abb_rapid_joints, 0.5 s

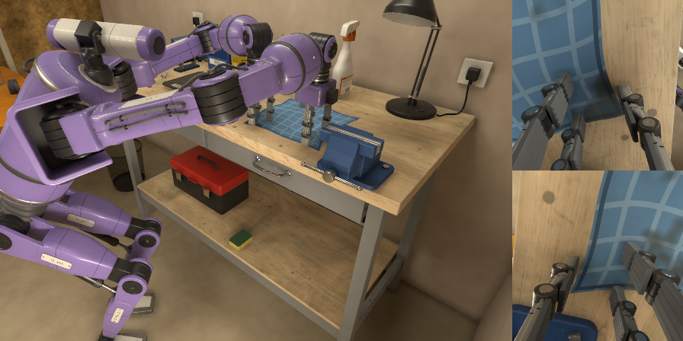R joints 141 46 -86 63 -74 95 -91, 730 -27 930, 0 0 -100, 66 75 0, 44. L joints 129 71 -67 106 104 -100 25, 581 118 929, 0 0 -100, -66 -75 0, 46. Torso joints 235. Camera 517 -917 1397, 5 83 -55, 100 -6 0
T_ROB_R: MoveAbsJ [140.7,46.3,-85.8,63.3,-74.3,95.1,-90.8], vmax, fine, tool0;
T_ROB_R: g_MoveTo 44.3;
T_ROB_L: MoveAbsJ [128.8,71.4,-67.2,106.3,104.3,-100.4,24.8], vmax, fine, tool0;
T_ROB_L: g_MoveTo 46.3;
Set_torso [234.6];

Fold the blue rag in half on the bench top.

T_ROB_R: MoveAbsJ [140.0,46.3,-85.9,63.8,-74.6,94.4,-90.5], vmax, fine, tool0;
T_ROB_L: MoveAbsJ [127.9,71.4,-67.4,106.8,103.6,-99.6,24.9], vmax, fine, tool0;
